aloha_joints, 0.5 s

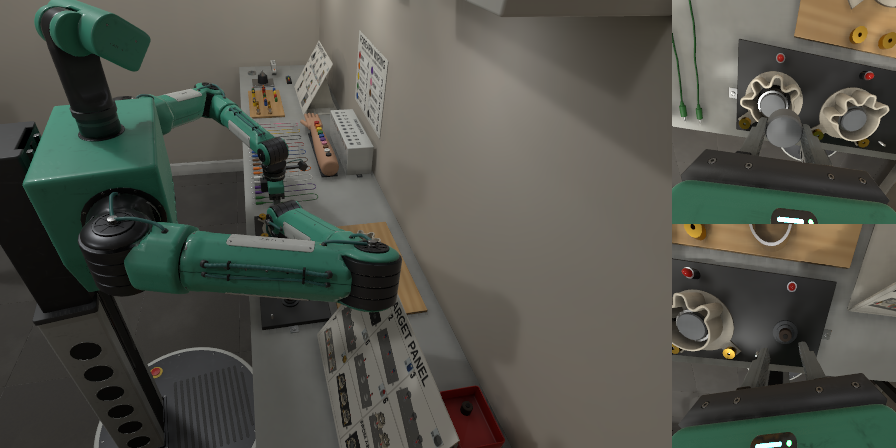R joints 89 26 -113 125 -105 72 -87, 387 -62 88, -1 -1 -100, 15 -99 1, 43. L joints 68 58 -86 128 71 -85 62, 429 239 102, 0 0 -100, -15 -99 0, 49. Torso joints 689. Base. Camera 215 -825 900, 29 73 -62, 94 -34 3
[1.182, 1.008, -1.506, 2.229, 1.240, -1.491, 1.075, 0.44, 1.548, 0.451, -1.970, 2.184, -1.828, 1.258, -1.511, 0.39, 0.689, 0.000, 0.000, 0.000]

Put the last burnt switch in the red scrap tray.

[1.182, 1.008, -1.505, 2.229, 1.242, -1.491, 1.074, 0.36, 1.492, 0.450, -2.004, 2.150, -1.901, 1.221, -1.515, 0.35, 0.688, 0.000, 0.000, 0.000]
